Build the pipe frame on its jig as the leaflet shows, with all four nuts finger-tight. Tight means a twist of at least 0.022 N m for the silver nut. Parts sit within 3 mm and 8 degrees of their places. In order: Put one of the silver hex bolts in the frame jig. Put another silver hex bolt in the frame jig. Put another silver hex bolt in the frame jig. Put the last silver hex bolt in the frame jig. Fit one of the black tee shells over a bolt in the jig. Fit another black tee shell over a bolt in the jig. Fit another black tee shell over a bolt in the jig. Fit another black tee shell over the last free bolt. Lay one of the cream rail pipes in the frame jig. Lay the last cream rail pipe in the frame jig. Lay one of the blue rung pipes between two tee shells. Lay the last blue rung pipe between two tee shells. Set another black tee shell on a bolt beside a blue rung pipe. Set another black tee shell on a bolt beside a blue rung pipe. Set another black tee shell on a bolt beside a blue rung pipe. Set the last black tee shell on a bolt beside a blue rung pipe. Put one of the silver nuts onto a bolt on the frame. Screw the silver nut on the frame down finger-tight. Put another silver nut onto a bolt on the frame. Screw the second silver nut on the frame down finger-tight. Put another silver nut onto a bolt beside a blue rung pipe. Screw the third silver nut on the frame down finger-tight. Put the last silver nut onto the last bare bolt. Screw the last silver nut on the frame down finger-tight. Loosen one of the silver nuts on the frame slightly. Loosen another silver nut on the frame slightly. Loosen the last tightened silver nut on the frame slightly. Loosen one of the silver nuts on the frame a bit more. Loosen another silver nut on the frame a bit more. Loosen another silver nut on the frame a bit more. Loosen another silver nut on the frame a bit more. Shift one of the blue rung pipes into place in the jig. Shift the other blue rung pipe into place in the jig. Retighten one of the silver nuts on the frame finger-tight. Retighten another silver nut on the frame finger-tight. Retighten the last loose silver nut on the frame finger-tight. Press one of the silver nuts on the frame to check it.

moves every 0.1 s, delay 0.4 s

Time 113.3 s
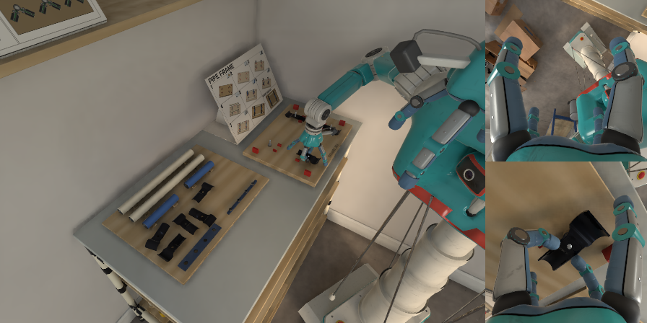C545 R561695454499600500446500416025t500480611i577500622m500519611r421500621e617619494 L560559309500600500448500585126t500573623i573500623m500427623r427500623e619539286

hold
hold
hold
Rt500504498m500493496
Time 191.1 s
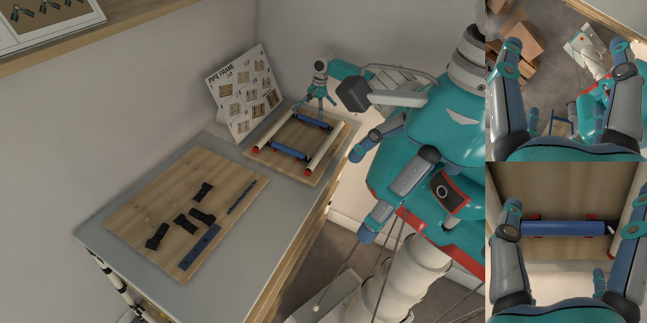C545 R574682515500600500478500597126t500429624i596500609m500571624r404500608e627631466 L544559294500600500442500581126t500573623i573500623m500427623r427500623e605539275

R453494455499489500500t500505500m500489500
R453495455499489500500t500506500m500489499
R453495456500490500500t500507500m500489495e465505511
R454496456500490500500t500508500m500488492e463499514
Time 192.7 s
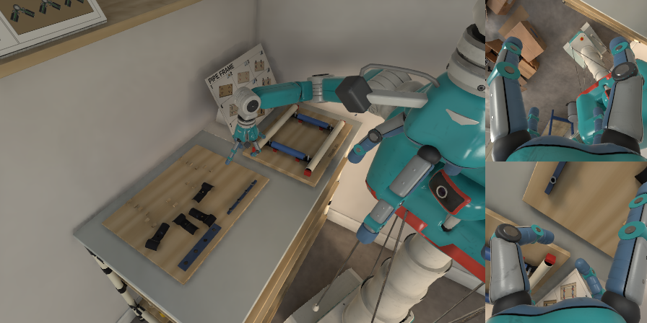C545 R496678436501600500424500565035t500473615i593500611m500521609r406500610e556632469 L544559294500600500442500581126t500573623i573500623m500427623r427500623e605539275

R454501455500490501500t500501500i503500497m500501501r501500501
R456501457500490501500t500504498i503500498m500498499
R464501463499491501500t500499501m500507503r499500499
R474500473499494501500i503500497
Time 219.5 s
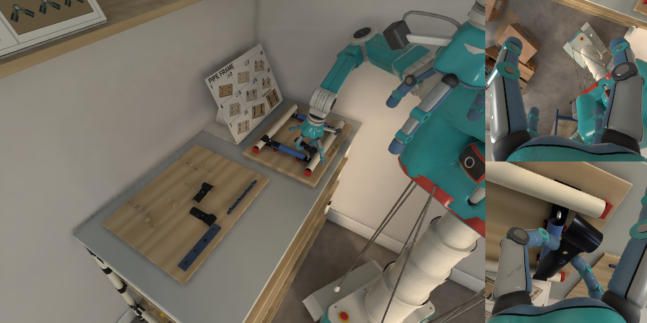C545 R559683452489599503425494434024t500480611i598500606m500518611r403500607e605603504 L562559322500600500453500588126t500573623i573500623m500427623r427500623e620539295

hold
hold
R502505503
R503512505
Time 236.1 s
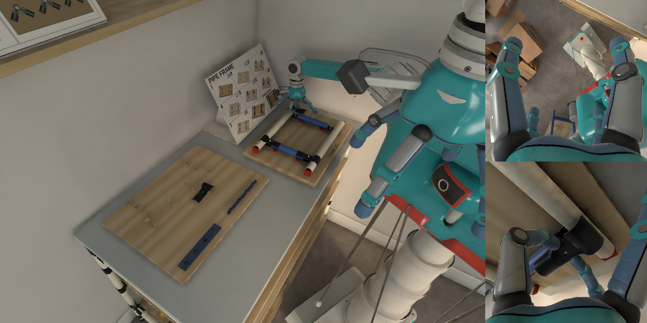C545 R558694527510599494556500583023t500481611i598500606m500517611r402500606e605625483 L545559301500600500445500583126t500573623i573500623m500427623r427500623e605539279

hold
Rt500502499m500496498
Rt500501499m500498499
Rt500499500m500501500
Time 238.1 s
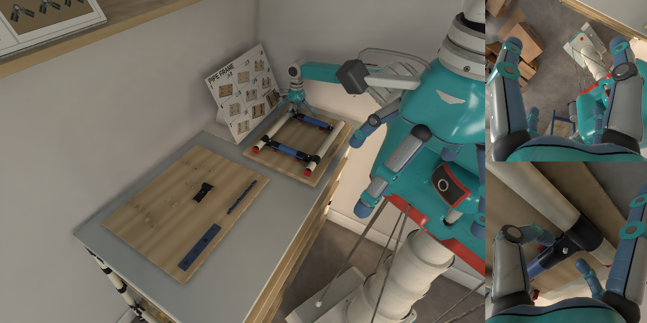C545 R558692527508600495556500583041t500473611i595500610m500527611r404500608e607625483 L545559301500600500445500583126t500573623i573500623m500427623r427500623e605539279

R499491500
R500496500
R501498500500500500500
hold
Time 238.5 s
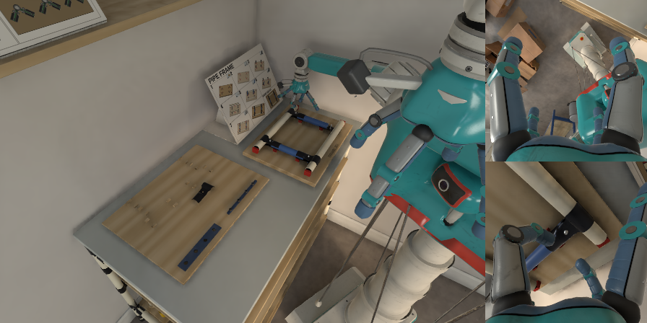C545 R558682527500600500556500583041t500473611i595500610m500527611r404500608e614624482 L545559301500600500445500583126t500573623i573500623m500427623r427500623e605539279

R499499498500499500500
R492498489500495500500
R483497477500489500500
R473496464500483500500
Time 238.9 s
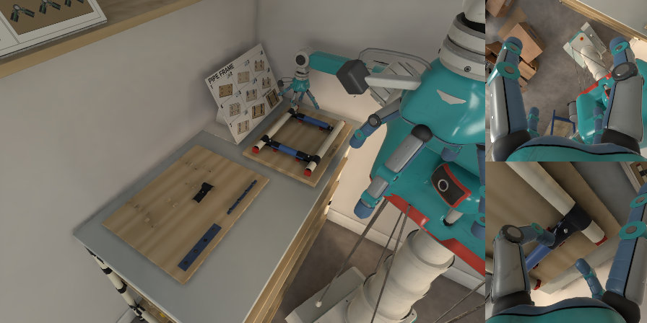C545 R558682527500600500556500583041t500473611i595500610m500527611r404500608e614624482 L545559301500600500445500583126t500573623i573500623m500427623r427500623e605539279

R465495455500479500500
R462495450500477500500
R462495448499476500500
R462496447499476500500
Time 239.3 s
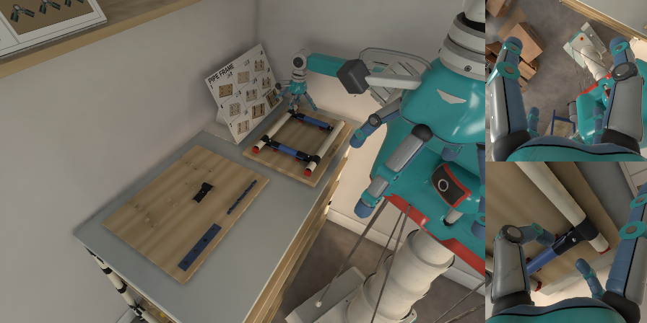C545 R551681517500600500542500591041t500473611i595500610m500527611r404500608e614625482 L545559301500600500445500583126t500573623i573500623m500427623r427500623e605539279

R462496446500476500500
R462495446500476500500
R462495447499476500500
R462495447499476500500
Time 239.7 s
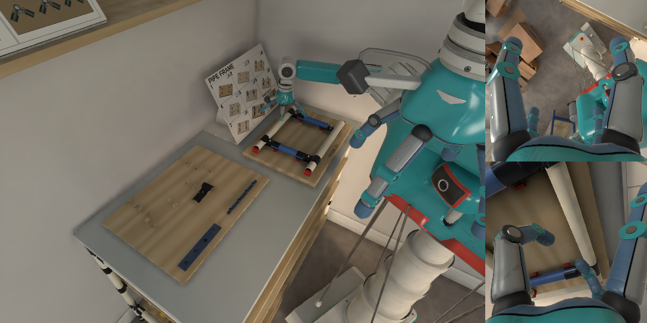C545 R535680494500600500507500600041t500473611i595500610m500527611r404500608e606627483 L545559301500600500445500583126t500573623i573500623m500427623r427500623e605539279

R462495447499476500500
R462495447499476501500
R462495448500476501500
R461495449500476500500
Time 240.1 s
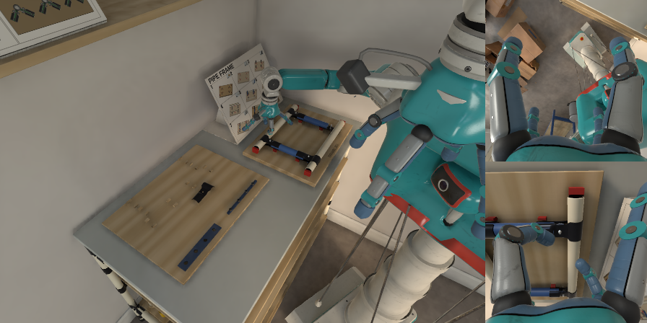C545 R518678470501600500470500596041t500473611i595500610m500527611r404500608e589629483 L545559301500600500445500583126t500573623i573500623m500427623r427500623e605539279

R459496449499476500500
R456498452499475500500
R454501456499476500500
R450504459499476501500
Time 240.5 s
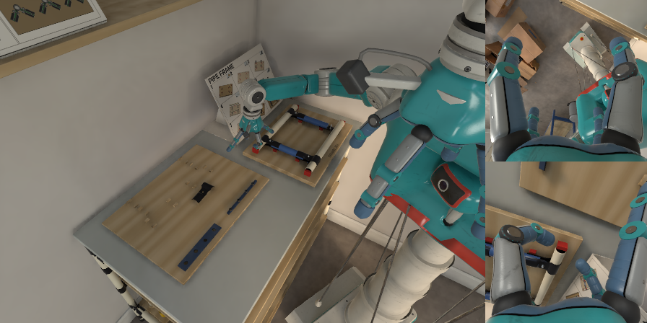C545 R501677446500600501438500578041t500473611i595500610m500527611r404500608e566629478 L545559301500600500445500583126t500573623i573500623m500427623r427500623e605539279

R448508462499476501500
R451516466500478501500
R458522471500482501500i502500498
R475524482500489501500
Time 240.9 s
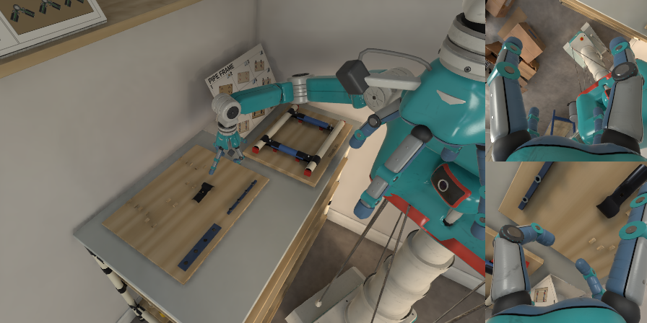C545 R481678426501600500413501550041t500473611i595500610m500527611r404500608e542629463 L545559301500600500445500583126t500573623i573500623m500427623r427500623e605539279

R490522493500495501500
R498513499
R500503500
hold
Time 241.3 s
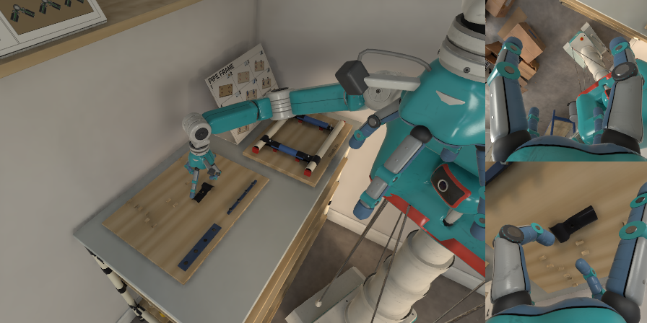C545 R463687413501600501403501525041t500473611i595500610m500527611r404500608e529632445 L545559300500600500445500583126t500573623i573500623m500427623r427500623e605539279

hold
hold
R501498501
R502498501
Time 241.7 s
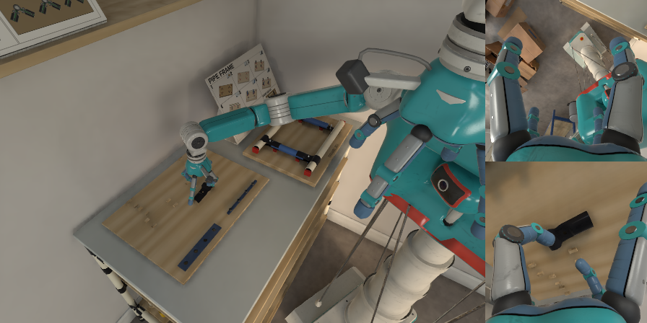C545 R463691413500600501403500524041t500473611i595500610m500527611r404500608e528633443 L545559301500600500445500583126t500573623i573500623m500427623r427500623e605539279

hold
R501498501
hold
hold
R501507501
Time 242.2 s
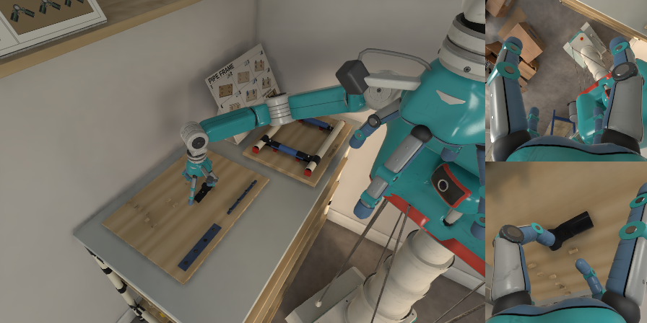C545 R463691413500600501403500524041t500473611i595500610m500527611r404500608e529633443 L545559301500600500445500583126t500573623i573500623m500427623r427500623e605539279

R502517501
R503523501
R502524501
R501520501
R501513500
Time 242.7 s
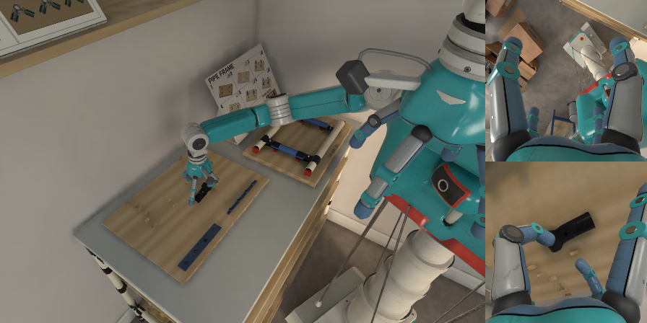C545 R463695413500600500403500524041t500473611i595500610m500527611r404500608e529635442 L545559301500600500445500583126t500573623i573500623m500427623r427500623e605539279

R501505500
hold
hold
Rt500504500m500496500
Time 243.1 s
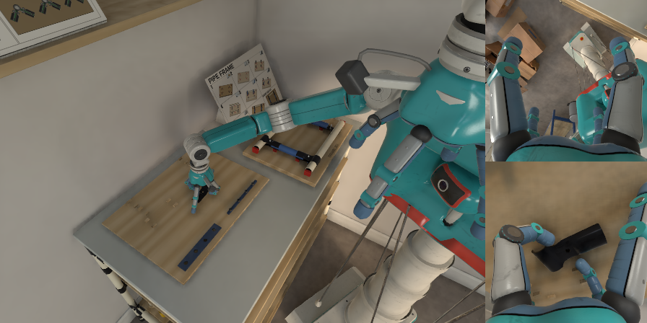C545 R464705414500600501403500524041t500473611i595500610m500527611r404500608e530638440 L545559301500600500445500583126t500573623i573500623m500427623r427500623e605539279

Rt500505500
Rm500496501
Rt500503501m500496501
Rt500503501m500496501
Rm500495500
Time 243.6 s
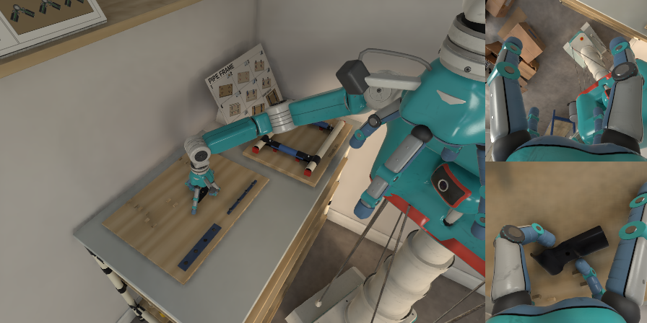C545 R464705413500600500403500524035t500476611i595500610m500525610r404500608e530638440 L545559301500600500445500583126t500573623i573500623m500427623r427500623e605539279

Rt500503500m500495500
R500500501t500504500m500495500
Rt500501499i501500499m500497499
Rt500502498i500500499m500495497r503500502
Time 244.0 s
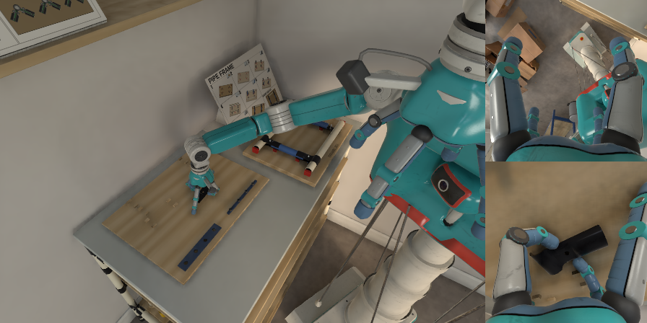C545 R464705413500600500403500524028t500479611i595500610m500521611r404500608e530638440 L545559301500600500445500583126t500573623i573500623m500427623r427500623e605539279

Rt500504498i499500501m500494497r503500503
Rt500504498r503500503
Ri499500500r503500502
Ri499500501r504500503
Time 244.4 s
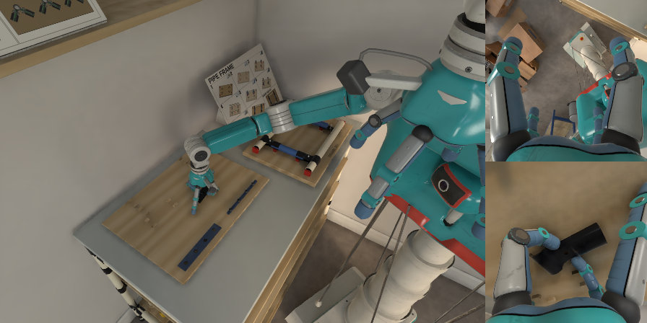C545 R464705413500600500403500524025t500480611i594500611m500519611r404500609e530638439 L545559301500600500445500583126t500573623i573500623m500427623r427500623e605539279

hold
R501497500i496500503
R501494500i499500501r503500502
R500489501
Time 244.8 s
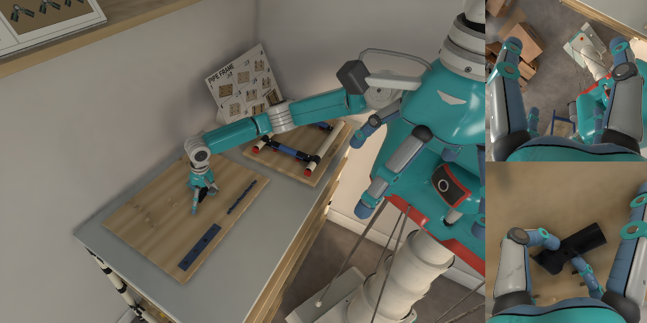C545 R464705413500600500403500524025t500481611i594500611m500519611r408500612e530638439 L545559301500600500445500583126t500573623i573500623m500427623r427500623e605539279

R500484501i499500501m500494497
R501474500i499500500
R501465500
R503460502
R506460504
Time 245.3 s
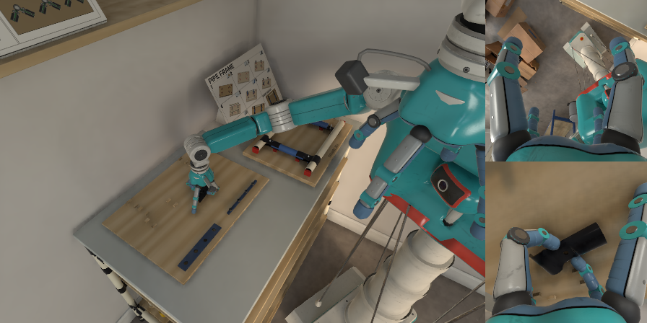C545 R464702414500600500403500524025t500481611i593500612m500519611r411500614e530637441 L545559301500600500445500583126t500573623i573500623m500427623r427500623e605539279

R510472507
R512486509
R509495506
hold
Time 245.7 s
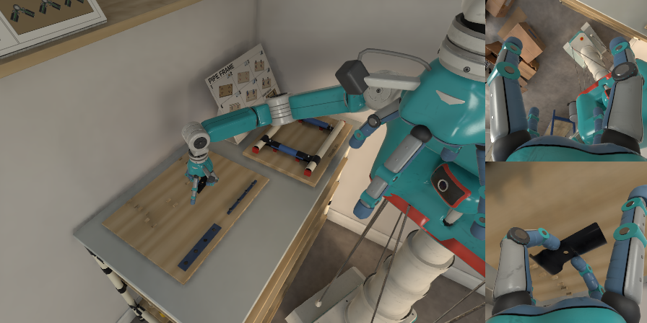C545 R465688414500600501403500524024t500481611i588500615m500518611r411500614e530631447 L545559301500600500445500583126t500573623i573500623m500427623r427500623e605539279

R501498500
hold
Rr494500495
Rr491500492
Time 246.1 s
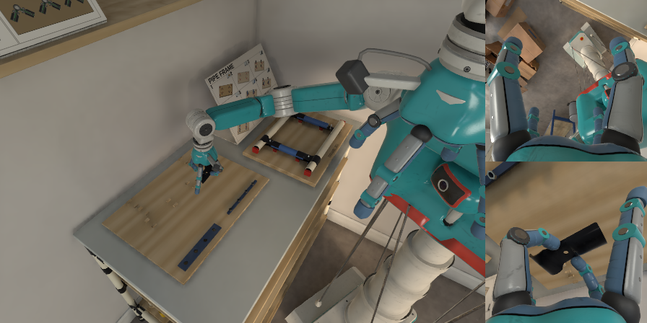C545 R468682417500600501403500524024t500481611i588500615m500518611r411500614e532630451 L545559301500600500445500583126t500573623i573500623m500427623r427500623e605539279

hold
hold
hold
hold
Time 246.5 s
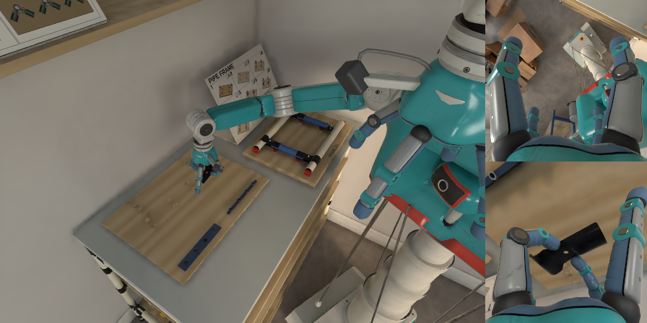C545 R468682417500600500403500524024t500481611i588500615m500518611r409500612e532630451 L545559301500600500445500583126t500573623i573500623m500427623r427500623e605539279

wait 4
R512497509500505500500
R525496519500510500500
R538494529500515501500
R547492536500518501500e543490544
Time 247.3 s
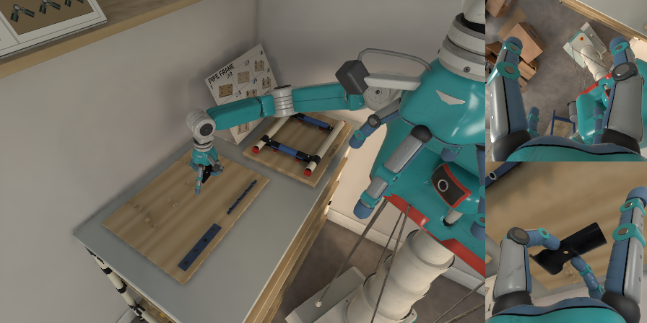C545 R468682417500600500403500524024t500481611i588500615m500518611r405500608e532630451 L545559301500600500445500583126t500573623i573500623m500427623r427500623e605539279

R552493539500520501500
R554493540500521501500
R554494541500521500500
R553494541500521500500
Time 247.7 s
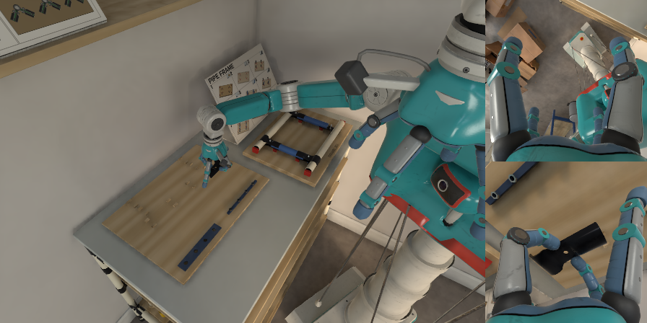C545 R481681426499600501409499541024t500481611i588500615m500518611r405500608e546629466 L545559301500600500445500583126t500573623i573500623m500427623r427500623e605539279

R553494541501521500500
R555494541501521500500
R555495539500521500500
R555496538500521501500
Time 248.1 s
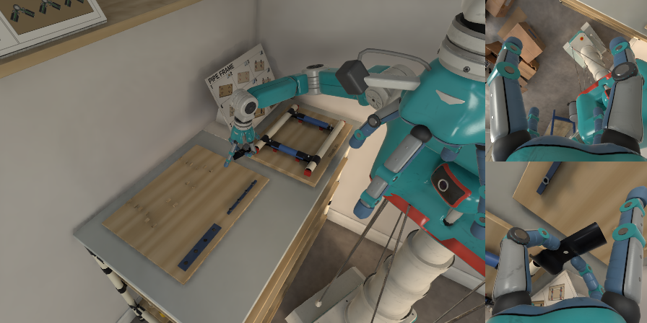C545 R501679442498600501423498564024t500481611i588500615m500518611r405500608e564625479 L545559301501600500445500583126t500573623i573500623m500427623r427500623e605539279

R555498538501521501500e568508488
R556500538501521501500e566514478
R558501536500521501500e561516470
R558502535500521501500e555521462
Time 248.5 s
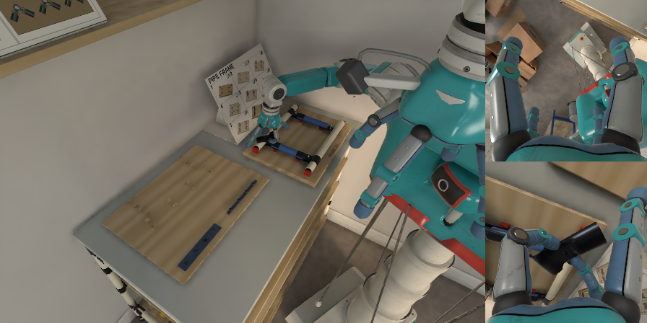C545 R527677463497600501451497587024t500481611i588500615m500518611r405500608e601623485 L545559301500600500445500583126t500573623i573500623m500427623r427500623e605539279

R558504533500521501500e547519460
R559505532500521500500e540513461
R559505532500521501500e531514461
R557506531499520501500e524511466
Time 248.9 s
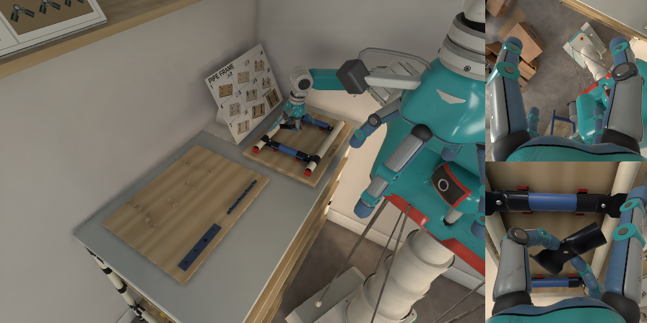C545 R552677480495600503482496598024t500481611i588500615m500518611r405500608e629630473 L545559301500600500445500583126t500573623i573500623m500427623r427500623e605539279

R554510528500519501500e515512470
R547515525500517501500e509512475
R529521515500511500500e503510484
R512521507500505500500
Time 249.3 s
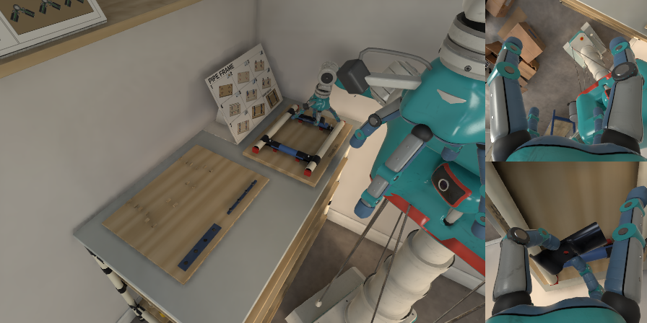C545 R578680495494600504515497599024t500481611i588500615m500518611r405500608e644636456 L545559301500600500445500583126t500573623i573500623m500427623r427500623e605539279

R503513502
hold
R500498500501500499500
hold
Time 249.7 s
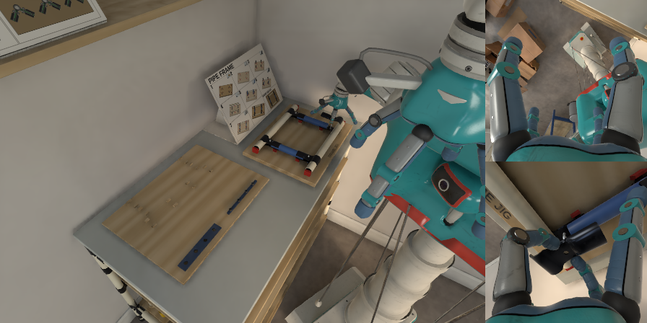C545 R594688504494600504535498594024t500481611i588500615m500518611r405500608e646640449 L545559301500600500445500583126t500573623i573500623m500427623r427500623e605539279

R499498500
hold
hold
hold
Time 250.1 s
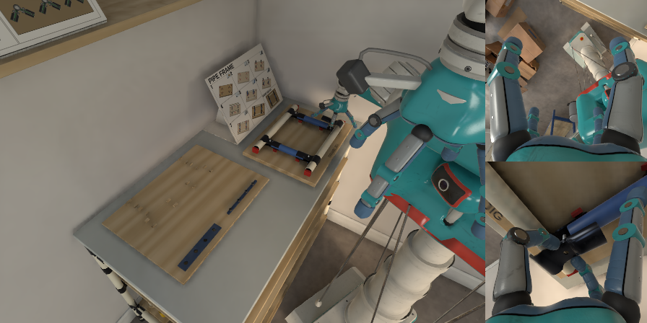C545 R595690504495600505536498593024t500481611i588500615m500518611r405500608e646641448 L545559301500600500445500583126t500573623i573500623m500427623r427500623e605539279

R499499499
hold
hold
hold
R500505500499502499500
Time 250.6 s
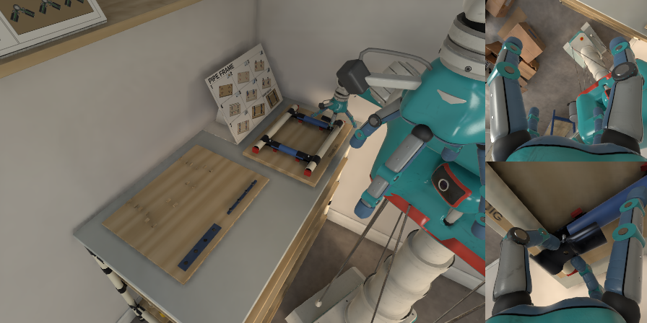C545 R594690504495600505536497593024t500481611i588500615m500518611r405500608e646641448 L545559301500600500445500583126t500573623i573500623m500427623r427500623e605539279

R500511500499503498500
R500512500499502499500
R500509500
R501505500
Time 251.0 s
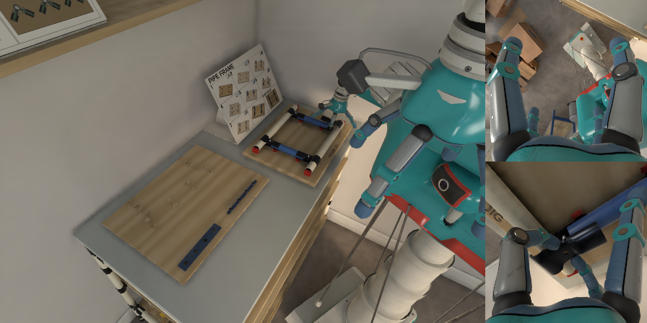C545 R594692504495600504537498593024t500481611i588500615m500518611r405500608e645641448 L545559301500600500445500583126t500573623i573500623m500427623r427500623e605539279

hold
hold
R500495499
R500488499
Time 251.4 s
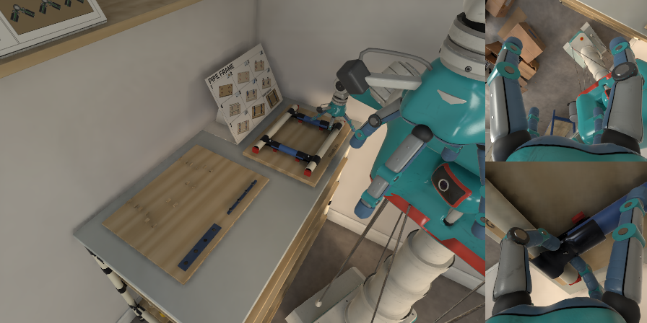C545 R594695504496600504538498592024t500481610i588500615m500518610r405500608e644643448 L545559300500600500445500583126t500573623i573500623m500427623r427500623e605539279

R500485500
R500486500
R500491500
hold
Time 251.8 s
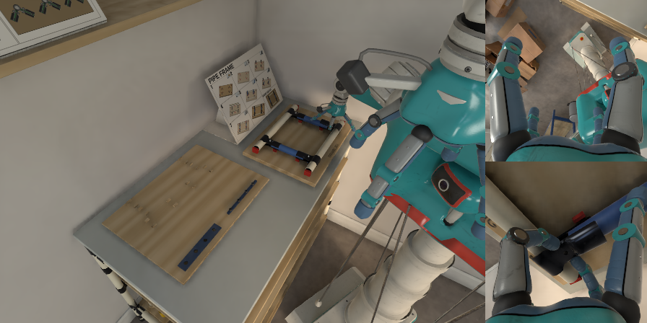C545 R594694504496600503538498592024t500481611i588500615m500518611r405500608e645642449 L545559301500600500445500583126t500573623i573500623m500427623r427500623e605539279

hold
hold
hold
hold
